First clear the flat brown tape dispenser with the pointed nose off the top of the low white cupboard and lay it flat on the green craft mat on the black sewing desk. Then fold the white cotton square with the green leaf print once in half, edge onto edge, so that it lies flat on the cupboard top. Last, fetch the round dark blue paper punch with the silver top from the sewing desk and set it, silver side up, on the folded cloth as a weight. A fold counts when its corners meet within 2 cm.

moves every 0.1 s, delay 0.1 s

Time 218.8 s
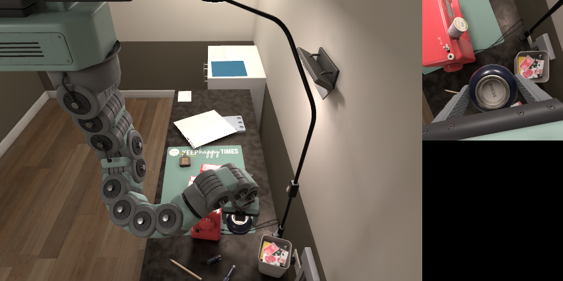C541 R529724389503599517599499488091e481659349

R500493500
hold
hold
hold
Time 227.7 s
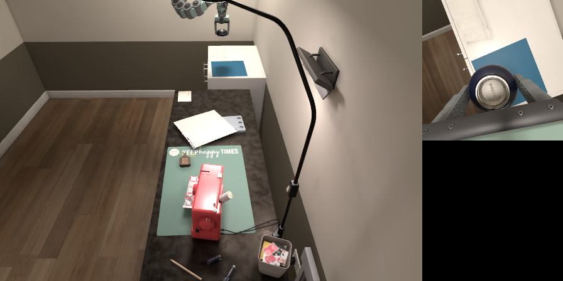C541 R523719844503598517599500487091e476656799

B499563500
B500561500
B500558500
B500555500
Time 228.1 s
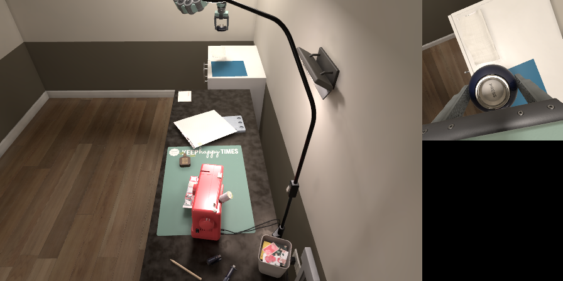C541 R523719872503598517599500487091e475656827

B500552500
B500549500
B499545500
B499541500
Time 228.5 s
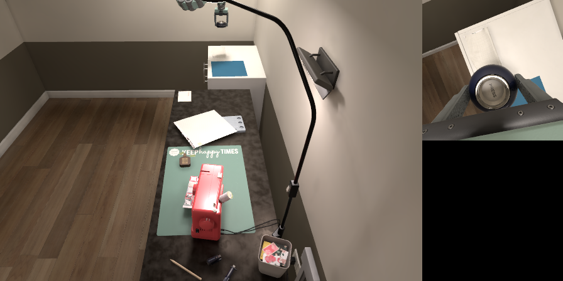C541 R522719894503598517599500487091e475656850

B500537500
B500533500
B500529500
B500524500
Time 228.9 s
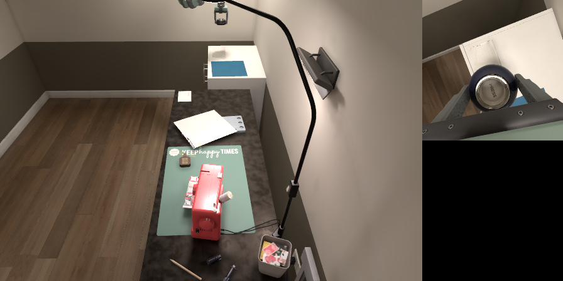C541 R522719910503598517599500487091e475656867

B500520500
B500516500
B500511500
B500506500
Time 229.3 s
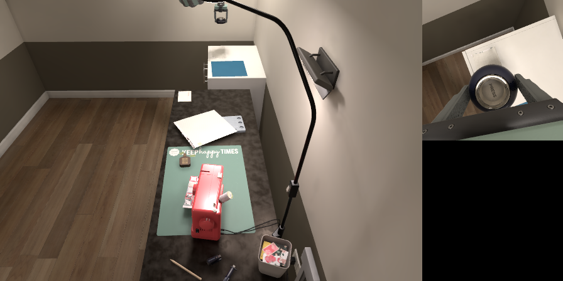C541 R522719918503598517599500487091e475656876

hold
hold
hold
hold
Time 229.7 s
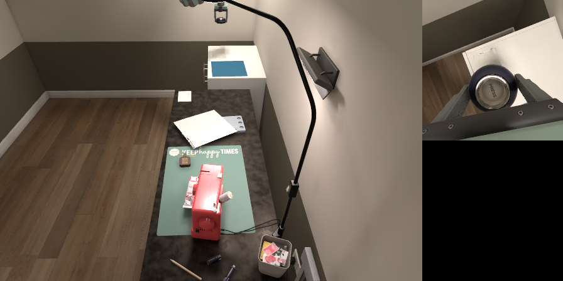C541 R522719919503598517599500487091e475656878

R499511500500506500500
R498524499500512500500
R496537499500517500500
R498543498500521499500e479530510
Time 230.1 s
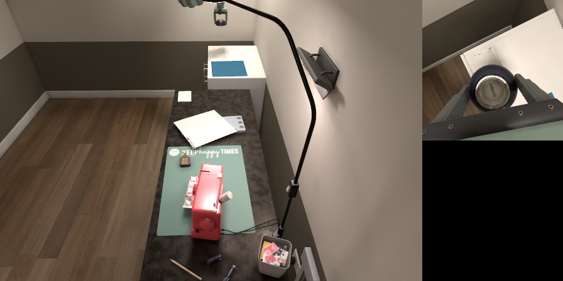C541 R521726919504598517597500476091e473659878

R496548498500524499500e478534512
R496549498500525499500
R496549497499525499500
R497549497499525499500
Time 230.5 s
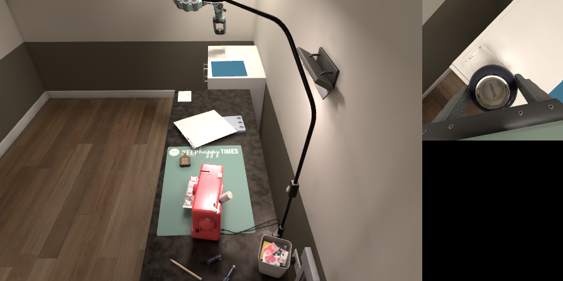C541 R520747918509598515584501445091e465672883

R496549498500524500500
R497548498500524499500
R496547497499524499500
R495544498499522499500
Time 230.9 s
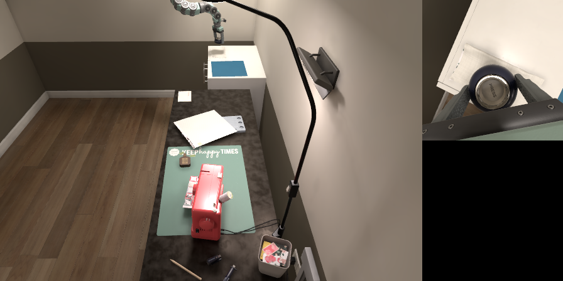C541 R519768918513598511560501420091e459684888

R498535498499517499500
R499526499499512499500
R500520499
R501517501
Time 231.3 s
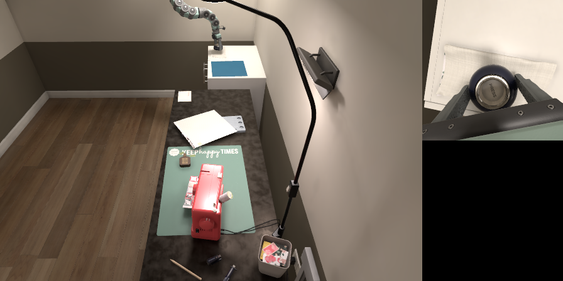C541 R517783917516599507540500409091e456693894

R502516500
R500515500
R500509501
hold
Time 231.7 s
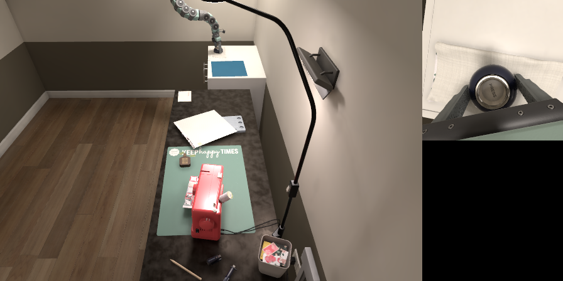C541 R517790917516598507540500408091e456696897

hold
R500501500500500500519
hold
hold
hold
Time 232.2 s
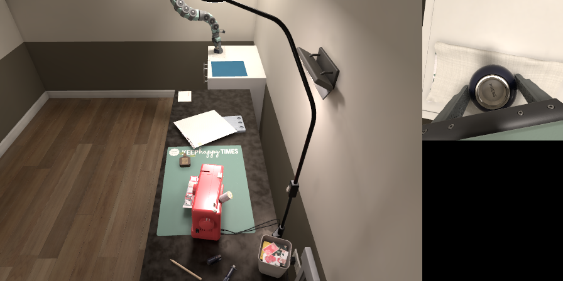C541 R518790917516598507540500409095e456697897

hold
hold
R500498499
R499488499
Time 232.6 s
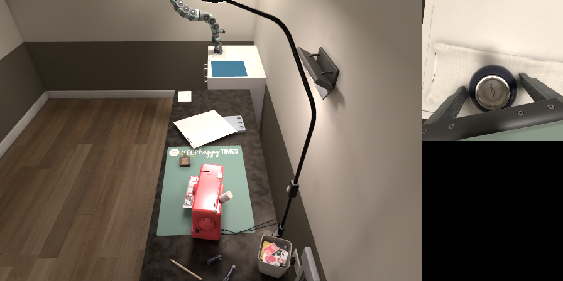C541 R518790917516598507540500409110e456697897

R497476498e496487488
R496464499
R496456498500500502500
R497451500499500505500
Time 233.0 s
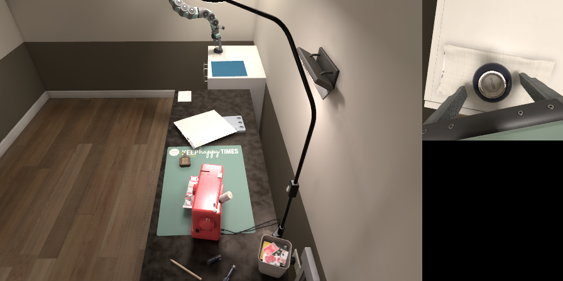C541 R516778916516598506540499408110e454692893

R500450499497500508500
R502452500497500510500e528477500
R503456500497500510500e533473496
R502465500497500508500e530472493
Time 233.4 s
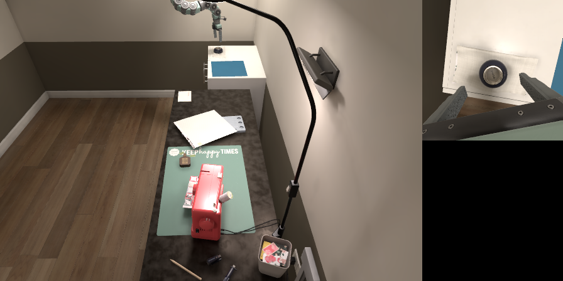C541 R516758916507600503540500408110e460683891

R501474500497500506500e524476494
R501486500e514486497
hold
hold
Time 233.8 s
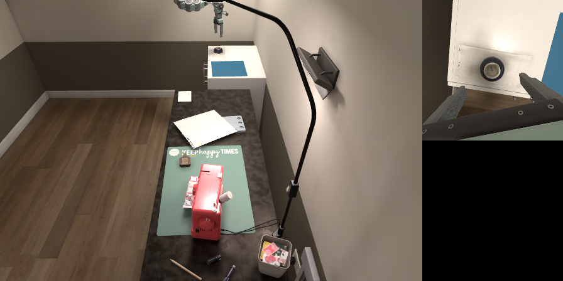C541 R517749916501600500540499408110e468674889

hold
hold
hold
hold
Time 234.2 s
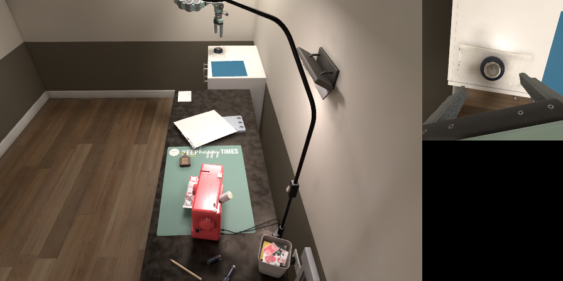C541 R516749916500600500540500408110e469673889

hold
hold
hold
hold
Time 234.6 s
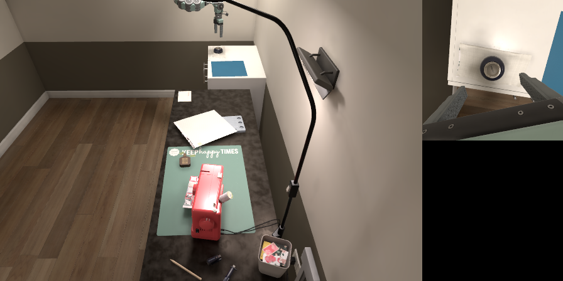C541 R516749916500600500540500408110e469673889

done
